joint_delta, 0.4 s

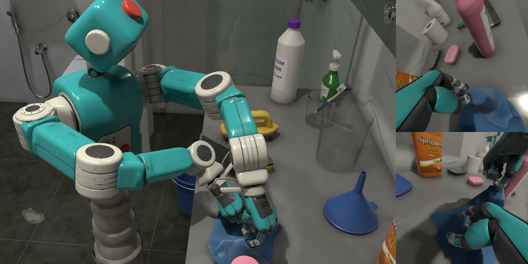R joints 100 -1 -104 85 -138 67 -38, 426 120 38, 28 56 -78, 89 -45 0, 16, tips 10 13 82, 10 49 83, 4 28 49, -6 27 43, -14 26 39. L joints 112 11 -111 49 105 -60 40, 494 38 84, -17 -19 -97, -98 2 17, 0, tips 8 -26 80, 12 -36 81, 4 -29 42, -6 -28 37, -14 -28 34. Torso joints 324. Camera 789 -336 654, -62 53 -58, 65 76 1

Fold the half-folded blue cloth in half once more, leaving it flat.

R478491497482481494501501t500500500i500500500m500500500r500500499l500500499 L500500500501499501502500t502493497i501507497m500500500r500500500l500500500
